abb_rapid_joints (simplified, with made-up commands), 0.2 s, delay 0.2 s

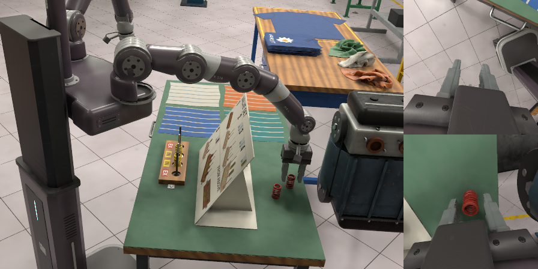R joints 35 94 -5 45 0 46 -79, 503 -494 860, 0 0 -100, 70 -71 0, 45. L joints 30 47 14 93 12 25 -75, 446 384 999, 7 -6 -100, -58 -82 0, 36. Torso joints 869. Base. Camera -600 -1136 1732, 61 61 -51, 73 -68 6
T_ROB_R: MoveAbsJ [34.7,94.5,-5.3,44.7,0.2,46.2,-79.5], v10, fine, tool0;
T_ROB_R: g_MoveTo 44.7;
T_ROB_L: MoveAbsJ [29.5,46.8,13.5,93.2,11.8,24.7,-75.3], v10, fine, tool0;
T_ROB_L: g_MoveTo 35.7;
Set_torso [868.8];
Set_base [0.0,0.0,0.0];

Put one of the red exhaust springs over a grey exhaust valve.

T_ROB_R: MoveAbsJ [34.7,94.0,-5.0,45.4,0.1,45.7,-79.4], v20, fine, tool0;
T_ROB_R: g_MoveTo 39.7;
